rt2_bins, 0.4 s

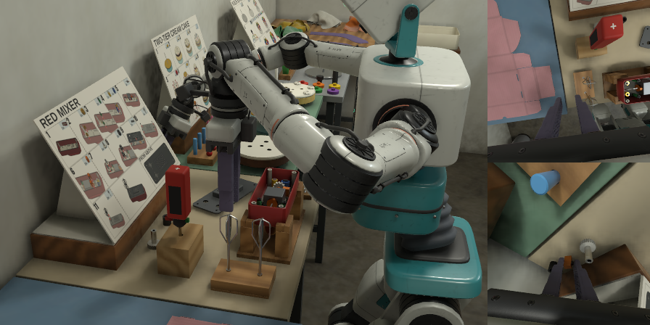R 712 -184 846, 42 32 -85, -61 80 0, 22. L 348 332 1048, 0 0 -100, -1 -100 0, 30. Base. Camera 114 1247 1549, 20 -89 -41, -97 -23 1

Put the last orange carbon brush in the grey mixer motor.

0 128 128 137 128 128 128 255 128 128 128 128 128 128 195 128 128 128
